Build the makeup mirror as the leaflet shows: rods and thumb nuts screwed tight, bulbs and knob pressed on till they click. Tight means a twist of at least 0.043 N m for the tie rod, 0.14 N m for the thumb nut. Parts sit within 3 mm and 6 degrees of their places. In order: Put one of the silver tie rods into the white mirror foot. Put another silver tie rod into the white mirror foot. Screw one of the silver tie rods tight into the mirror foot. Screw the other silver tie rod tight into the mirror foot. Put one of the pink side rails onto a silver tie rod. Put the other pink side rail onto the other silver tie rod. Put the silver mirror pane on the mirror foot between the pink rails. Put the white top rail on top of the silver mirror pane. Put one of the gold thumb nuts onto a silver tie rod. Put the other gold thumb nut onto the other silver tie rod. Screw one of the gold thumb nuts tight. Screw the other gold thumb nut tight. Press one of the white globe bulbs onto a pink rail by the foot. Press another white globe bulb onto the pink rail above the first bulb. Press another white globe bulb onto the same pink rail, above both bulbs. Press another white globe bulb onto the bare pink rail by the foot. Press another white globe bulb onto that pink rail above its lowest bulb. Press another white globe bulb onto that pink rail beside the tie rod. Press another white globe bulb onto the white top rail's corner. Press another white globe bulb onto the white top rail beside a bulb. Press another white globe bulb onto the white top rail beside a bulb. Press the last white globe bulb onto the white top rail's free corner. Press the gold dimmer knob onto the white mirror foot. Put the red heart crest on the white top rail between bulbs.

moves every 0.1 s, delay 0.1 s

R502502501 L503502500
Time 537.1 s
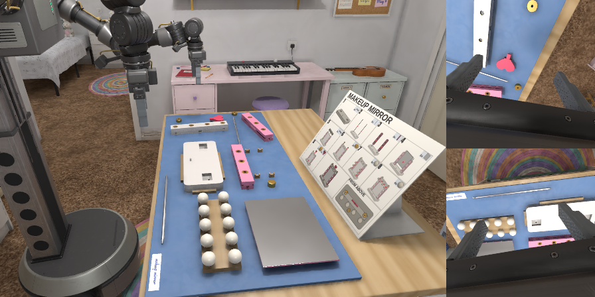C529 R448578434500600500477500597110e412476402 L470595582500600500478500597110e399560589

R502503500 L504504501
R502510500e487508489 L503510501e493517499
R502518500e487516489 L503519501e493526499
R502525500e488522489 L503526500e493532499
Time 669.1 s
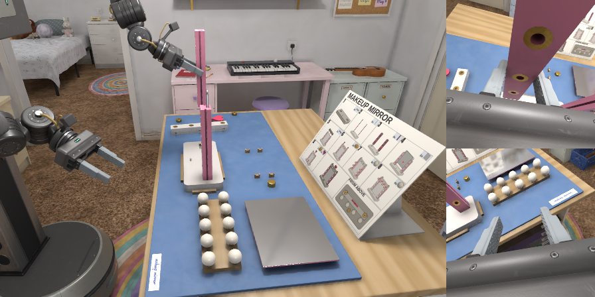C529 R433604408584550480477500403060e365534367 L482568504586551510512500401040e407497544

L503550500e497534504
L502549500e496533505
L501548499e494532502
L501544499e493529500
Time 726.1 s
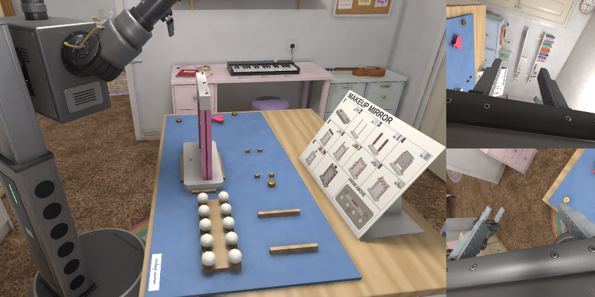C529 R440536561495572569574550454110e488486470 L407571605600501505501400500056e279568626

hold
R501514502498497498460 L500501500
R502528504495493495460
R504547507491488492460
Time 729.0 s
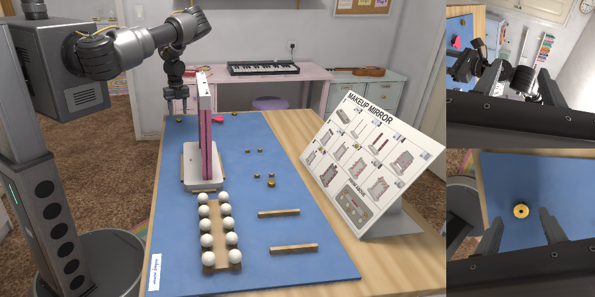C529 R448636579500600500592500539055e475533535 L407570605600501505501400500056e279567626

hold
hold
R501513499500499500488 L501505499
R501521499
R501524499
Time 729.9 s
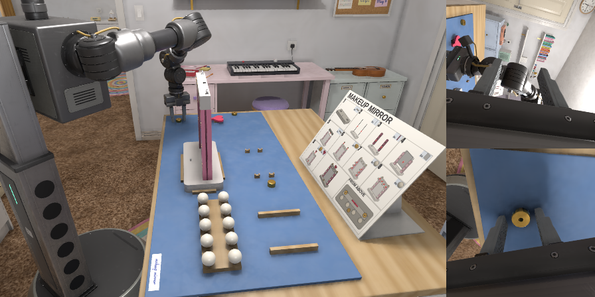C529 R448643579501600500592500540043e474539536 L407570605600501505501400501056e279567626

R501506499500500500471
hold
hold
R501496499 L495512508495499504500
R501487499 L487520517489498509500
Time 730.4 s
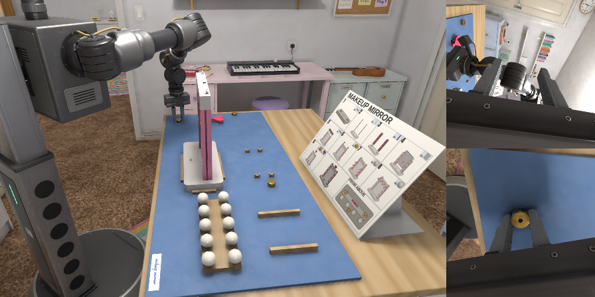C529 R448644579501600500592500540025e474539536 L407570605600501505500400500056e279567626

R500482500 L477528527482497515500
R499484498 L471533533477495518500
R498489490 L467536539475493520500
R497493479 L467538541474492521500
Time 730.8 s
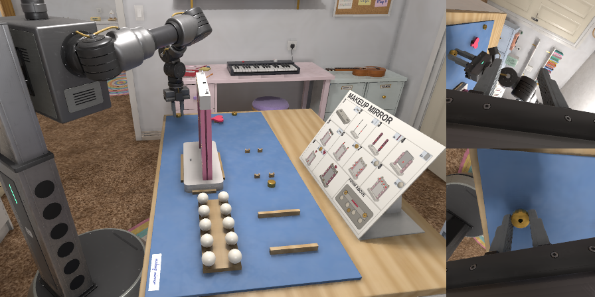C529 R448636578501600500592499540025e475534535 L398579614598520507517404524056e269559623

R495495464 L467539540475491522500
R492492453 L467540539476489522500
R492485449e517479477 L468535538477487521500e499484500
R491484448500500501500e514478478 L469532536479487520500
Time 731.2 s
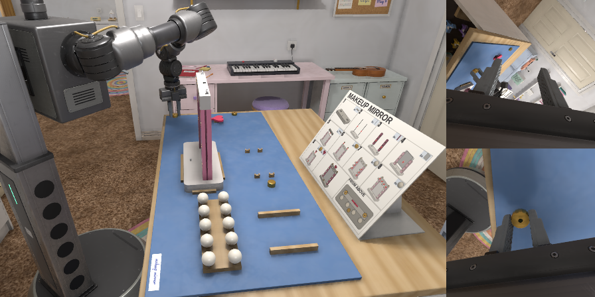C529 R446632565501600500592499540025e481530529 L384594631587549507537427558056e262552620

R491485450 L474525529484489517500
R491487454 L481518520488492512500
R493493462 L490512510494496507500
R496498473 L498508503
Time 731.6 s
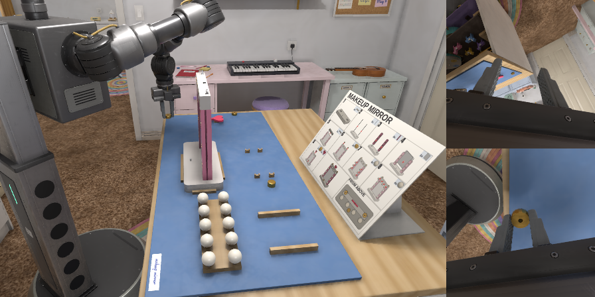C529 R442624545500600501592499540025e487522520 L373603643572569504539454580056e264548621

R499501485
hold
hold
hold
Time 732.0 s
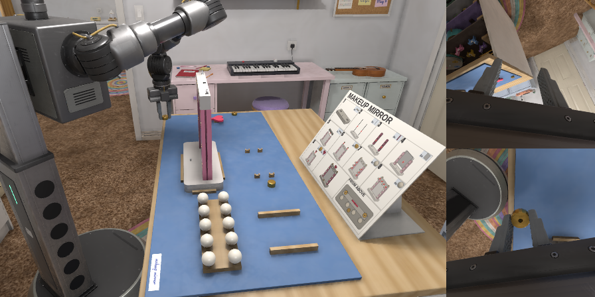C529 R441622537500600500592500539025e488521518 L372604644570571504540456581056e265547622

hold
hold
hold
L501507499
L501508499
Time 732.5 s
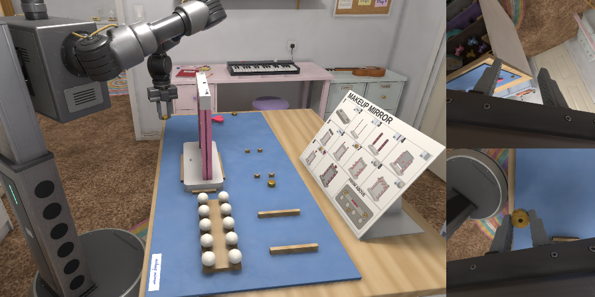C529 R441622537500600500592500540025e488521518 L372604644570571504540456580056e265547622

hold
hold
hold
B500500498
B500500492
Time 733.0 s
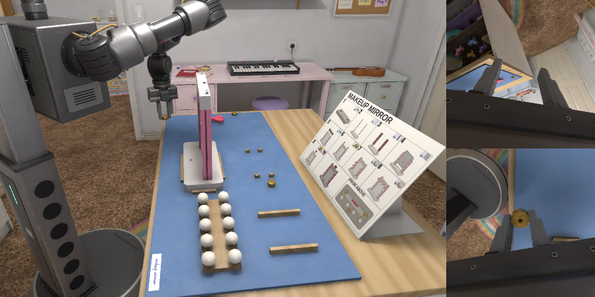C529 R441622537500600500592500540025e488521518 L372605644570571504540456580056e265548622

B501500483
B501500473
L503504499 B500500465
B500500457
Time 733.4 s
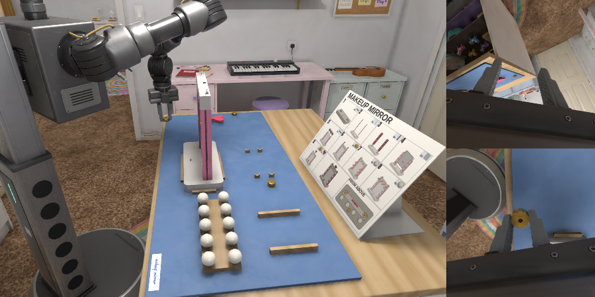C529 R443623533501600500594499535025e490522512 L379606643570571500544456578056e272548626

R504502498 L505500499 B500500448
B499500442
B499500436
L504501499 B500500430
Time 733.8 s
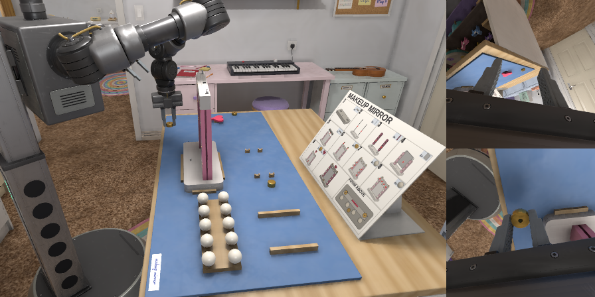C529 R449623519501600500598499520025e493522489 L403606637570571490555456571056e295548637

B500499425
B499499423
B499499421
L501501499 B499499420
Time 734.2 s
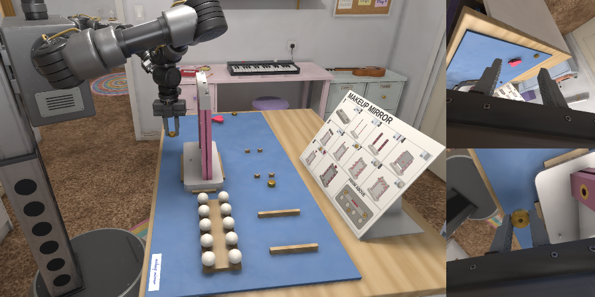C529 R454623497500600500600500498025e490523457 L436606622565571474570456557056e331548647

B499499421
B498499423
R496499503 B498498424
B498498427
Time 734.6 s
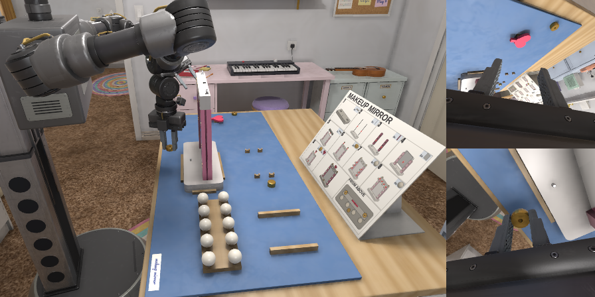C529 R454624472500600500597500474025e479522427 L467606597557571459582456538056e369548648

B498498433
L505503498 B499498438
B499498445
R505502501 B499498453
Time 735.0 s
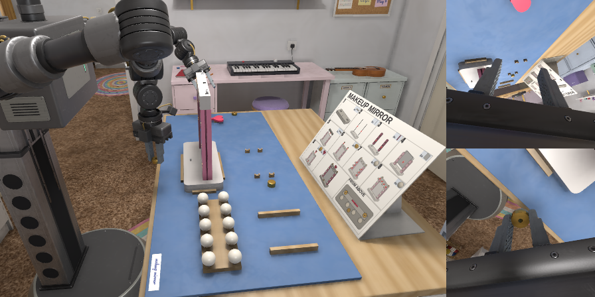C529 R447623451501600500589499454025e463522402 L486605571548571448587456520056e404548640

L503502502 B499498460
B499498468
B499498478
L502502501 B499498486
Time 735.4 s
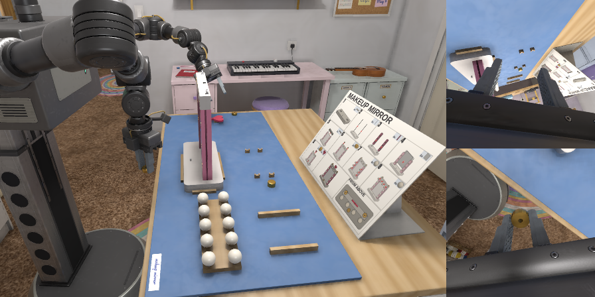C529 R443623439501600500582500443025e452522388 L496606554541571443589456509056e424548632

R502501501
R501501502 L500501503
hold
L502502500
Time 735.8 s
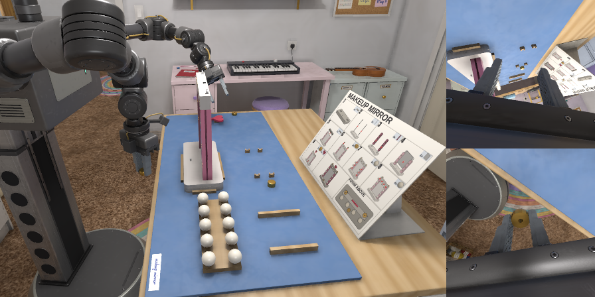C529 R441623437500600500581500441025e449522386 L498606551539571442590456507056e427548630

hold
hold
hold
L505508510502496505500 B500500500
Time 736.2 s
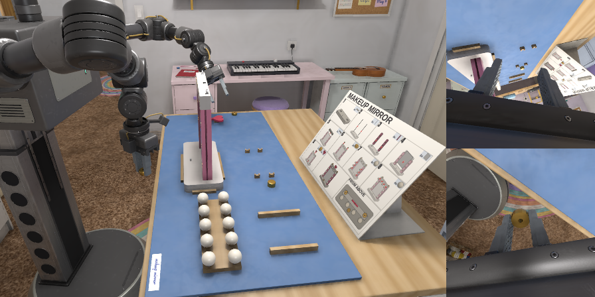C529 R441624437500600500581500441025e449522386 L498606551539571442590456507056e427548630

L509516521505491510500
R502502499 L514524533507485516500
L517530542509481521500
L519532547511479523500
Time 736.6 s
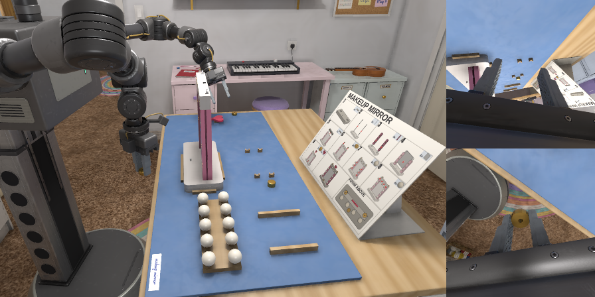C529 R441623437500600500581500441025e449522386 L500611558536579450593467515056e429548629

R502501500 L519532548513478522500
L519531549514477520500e523491481
L520531549514475519500
L520530548515475518500
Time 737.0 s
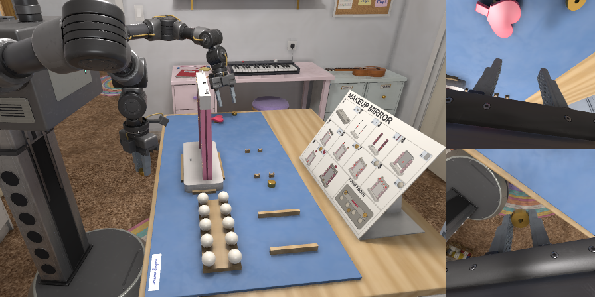C529 R441623437500600500581500441025e449522386 L507623578521594473591492541056e441546619

L519529545515477516500
L516523537513481513500
L512518527510486509500
L508510515506493505500e506496490
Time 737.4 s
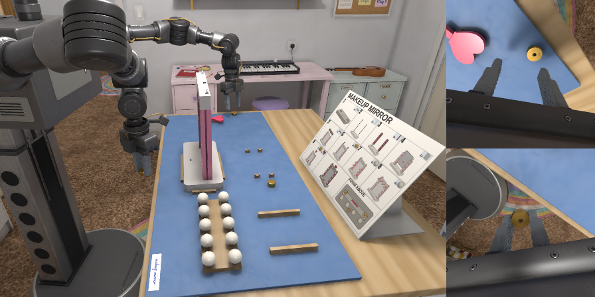C529 R441624437500600500581500441025e449522386 L513634596504600495574500567056e456549602

hold
hold
hold
hold
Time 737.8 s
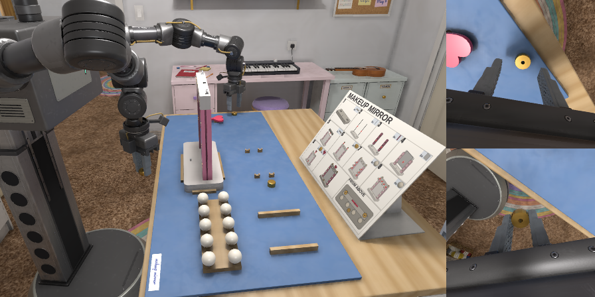C529 R441623437500600500581500441025e449522386 L514635599500600500570500571056e460550595

hold
hold
L504501502
L504500503
hold
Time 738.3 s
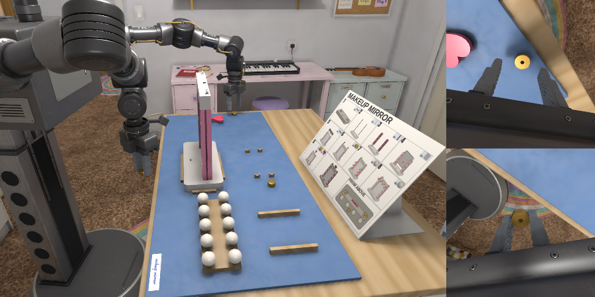C529 R441623437500600500581500441025e449522386 L515635600500600500570500571056e460550595

L504502501
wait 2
L504512502500500500488
L505521502
L506525502
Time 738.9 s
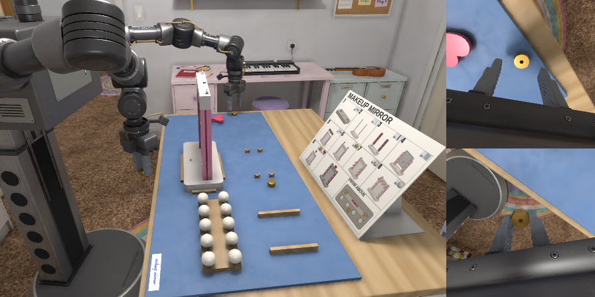C529 R441623437500600500581500441025e449522386 L515636600501600500570499571052e460550595

L507522502
L505514502500499501500
L504507501500499501460
L504504502500500501460
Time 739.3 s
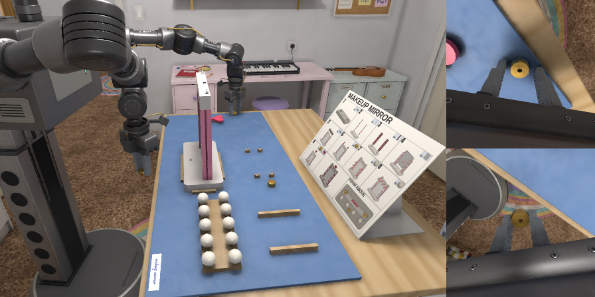C529 R441624437500600500581500441025e449522386 L516644600500600500570500571044e461556591

L504504502500500501470
hold
hold
hold
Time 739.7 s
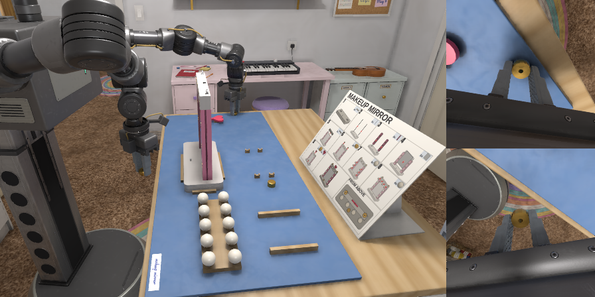C529 R441623437500600500581500441025e449522386 L515644600500600500570500572026e462556590

hold
R508491502500494500500 L504495502
R515479504500488500500 L504486503
R522466507500481500500 L505480502500500500500
R527458508500476500500 L503481500
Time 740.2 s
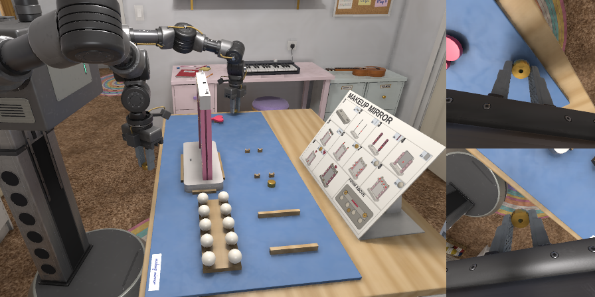C529 R445617438500600500587500451025e448519386 L516639600500600500570500572026e461554592

R530451507500473500500 L501482491500499500500
R531450506500472500500e481457506 L498481481500497501500e486472526
R532450508500471500500e481458510 L493475468500495501500e485464525
R533450510500471500500e482461514 L488467457499494501500e485458521
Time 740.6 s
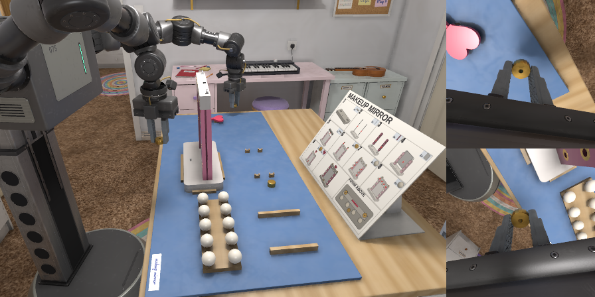C529 R457597441500600500599500488025e443505387 L514630595500600500568499573026e460547596

R532450510500471500500e482464516 L485463453499493501500e485456516
R532450509500472500500e481464519 L484462453499493501500e488457509
R532450510500471500500 L484462453500493501500e489456503
R533451510499471500500 L484461454500493501500e490458499
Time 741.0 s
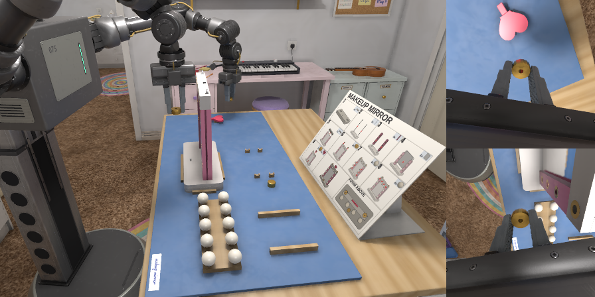C529 R469576445500600501596500528025e437492395 L508615576500600500561500580026e457532597

R534454510499471500500 L484461453500493501500e490458495
R535459510500472500500 L484461452499493501500e490456490
R533476509500476499500 L486462452499493501500e490457486
R530494508500483499500 L488461452500493501500e491461483
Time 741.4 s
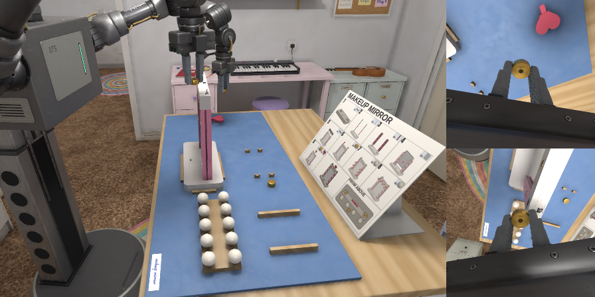C529 R482557450500600500577500563025e433483410 L500598557500600500552500585026e456516592

R521509505500490500500 L488462452500493501500e489460479
R512514502 L487462452500493501500e488462479
R505511500 L485463453500493501500e486461477
L485463452500493501500e485462475
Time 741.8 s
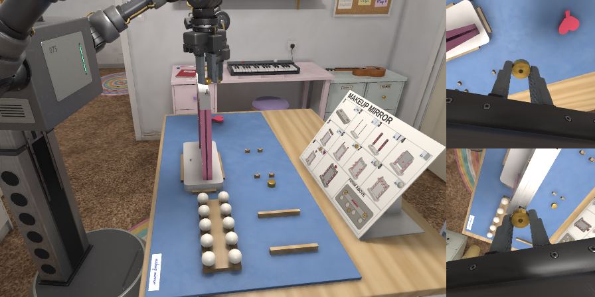C529 R489560452500600500569500573025e436485419 L494582537500600500544500590026e455502580

L485463452500493501500e485466474
L485463452499493500500e484470474
L487464454499494500500e479467473
L488468459500494501500e478469473
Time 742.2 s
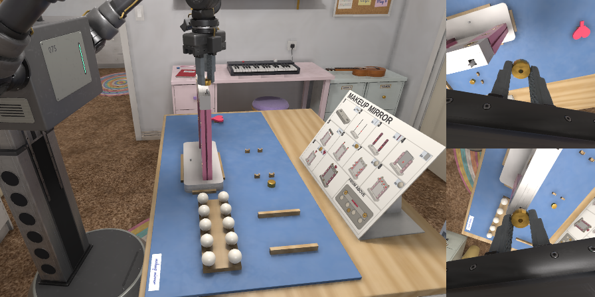C529 R489560452501600500569500573025e436485418 L487567518500600500534500594026e451491566

L491476467500495501500e483477480
L495487476e489486490
L498500485499498500500e494493499
L500510491
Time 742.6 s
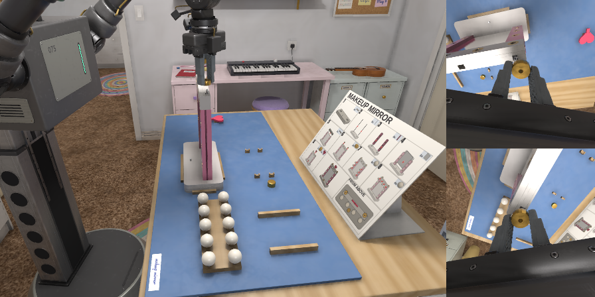C529 R488560451501600500569499573025e436485418 L483558505500600500529500596026e447483554

L501510496
hold
L502501499
hold
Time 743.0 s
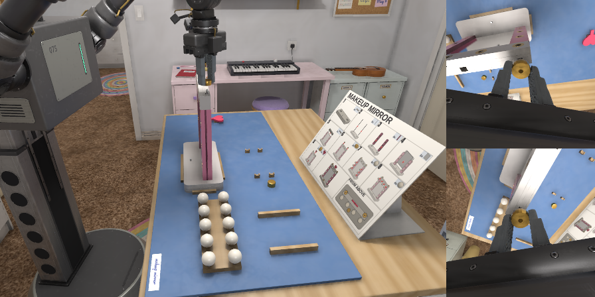C529 R489560452501600500569500573025e436485418 L483560504500600499528501596026e448485553

hold
hold
R503501500
R503499500
R504498500 L502500499
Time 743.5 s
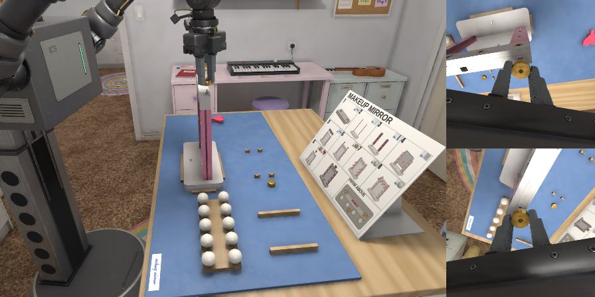C529 R489560452501600500569500573025e436485418 L483560504500600499528501596026e448485553

hold
R503500501
L503501500
hold
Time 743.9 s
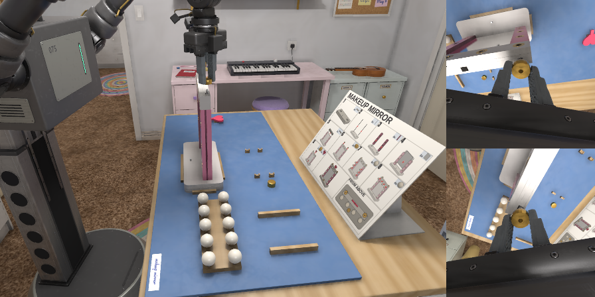C529 R489559452501600500569499573025e436485419 L483560504500600499528501596026e448485553

hold
R502502500500499500500 L502502499501498500500
R502504500 L501504499501495500500
R503506500500498500500 L501506500500492500500
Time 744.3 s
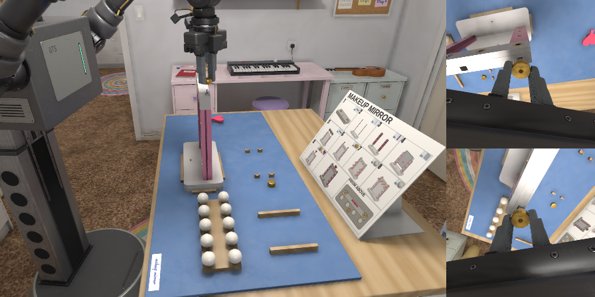C529 R489559452501600500568499573025e436485419 L483560504500600500527500596026e448485553

R503507500500498501500 L502506500500491501500
R503507501500498501500 L502506500500493501500
R503506501500498500500 L502506500500495500500
R503506500500498500500 L501506500
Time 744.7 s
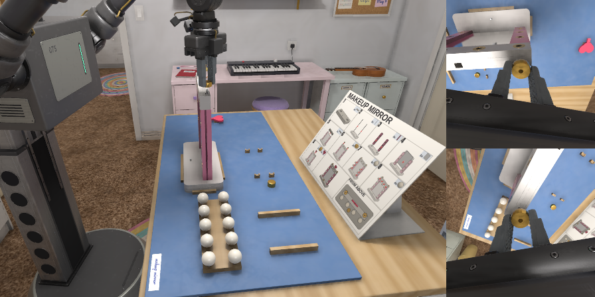C529 R489562452500600500566500575025e437486419 L483562504499600500516500599026e449486553

R502506500 L501506499
R502507500 L502506499
R502506500 L502508499
R503506499 L502509499
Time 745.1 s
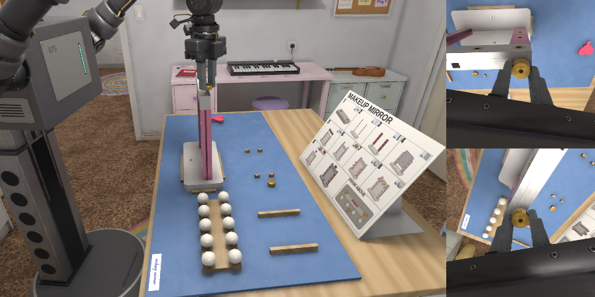C529 R489564452501600500565500576025e438487418 L483564504500600500514500599026e450487554

R504501500 L503501500500500500500
R504499500
hold
hold
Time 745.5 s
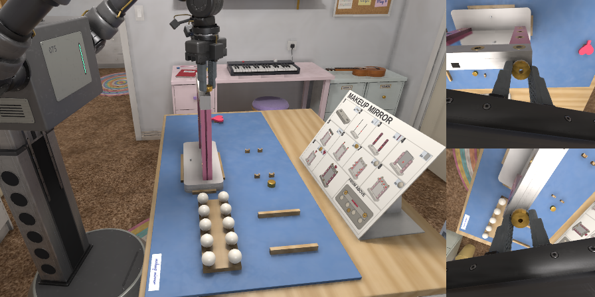C529 R489564452500600500565500576025e438487418 L483564504501600500514500599025e450487555

L502501499
hold
L503501499500500501500
L502500499500500503500
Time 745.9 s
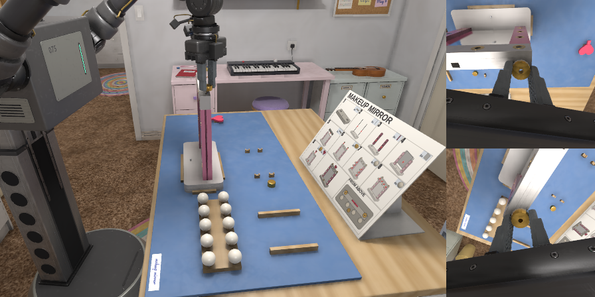C529 R489564452501600500565500576025e438487418 L483564504501600500514500599025e450487555

L501499499501500504500
L501500498501500506500
L502500498501500506500
L502501498501500507500
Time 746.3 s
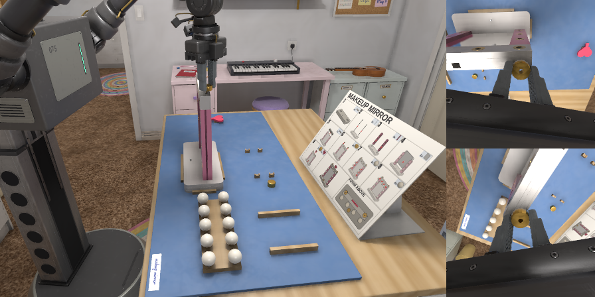C529 R489564452500600500565500576025e438487418 L483563504496600501514500599025e450487552

L502501498501500506500e493491495
hold
hold
hold
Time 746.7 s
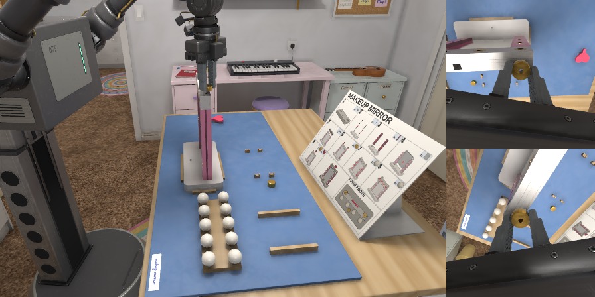C529 R489564452500600500565500576025e438487418 L483563504488599502514500599025e450487547

L503501500
L503501500500500501500
hold
hold
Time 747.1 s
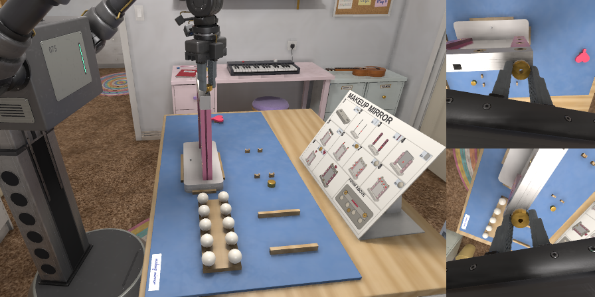C529 R489564452500600500565500576025e438487418 L483563504488599502514500599025e450487547

hold
R502502500 L502502500
R502503500 L502503500
R502503500 L503504499
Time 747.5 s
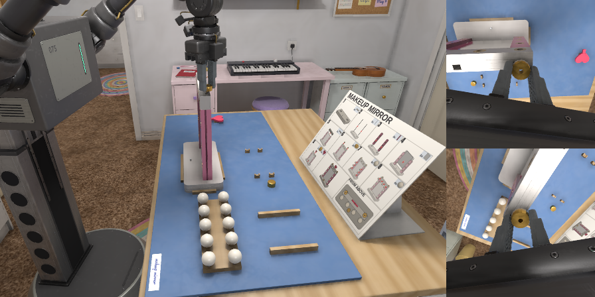C529 R489564452501600500565500576025e438487418 L483563504488599502514500599025e450487547

R502503500 L503504499
L502504499
R503503500 L502504500
L503504500
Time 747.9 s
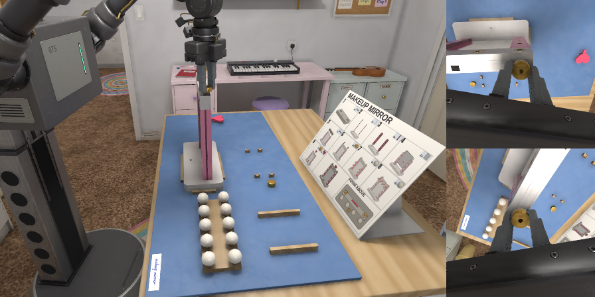C529 R489565452501600500565500576025e438487417 L483565504488599502514500599025e451488547

R503503500 L503505499
R502503500 L502505499
R502501500 L502501499
hold
